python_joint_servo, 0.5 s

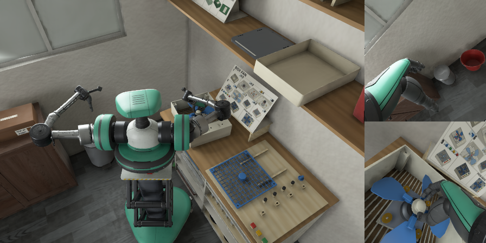R joints 90 54 -105 100 51 -89 119, 515 -320 889, 0 1 -100, 40 -91 -1, 39, tips 15 19 124, 24 73 125, 6 73 125, -9 40 63, -22 39 57. L joints 65 113 -49 136 77 -69 58, 366 405 1096, 0 0 -100, -91 -42 0, 96, tips 15 12 123, 21 -106 124, 4 -106 125, -13 -107 122, -28 -104 102. Torso joints 289. Base. Camera -842 -217 2271, 67 1 -74, 1 -100 -1
right.servo_j([1.569, 0.948, -1.825, 1.751, 0.885, -1.551, 2.078])
right.gripper.move(0.039)
right.move_thumb(0.015, 0.019, 0.124)
right.move_index(0.024, 0.073, 0.125)
right.move_middle(0.006, 0.073, 0.125)
right.move_ring(-0.009, 0.040, 0.063)
right.move_little(-0.022, 0.039, 0.057)
left.servo_j([1.133, 1.980, -0.847, 2.376, 1.347, -1.210, 1.004])
left.gripper.move(0.096)
left.move_thumb(0.015, 0.012, 0.123)
left.move_index(0.021, -0.106, 0.124)
left.move_middle(0.004, -0.106, 0.125)
left.move_ring(-0.013, -0.107, 0.122)
left.move_little(-0.028, -0.104, 0.102)
torso.move(0.289)
base.move(0.000, 0.000, 0.000)

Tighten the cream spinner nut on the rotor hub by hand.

right.servo_j([1.646, 1.193, -1.934, 1.921, 0.749, -1.033, 1.440])
right.move_ring(-0.010, 0.041, 0.065)
right.move_little(-0.021, 0.039, 0.060)
left.servo_j([1.131, 1.979, -0.850, 2.374, 1.344, -1.207, 1.004])
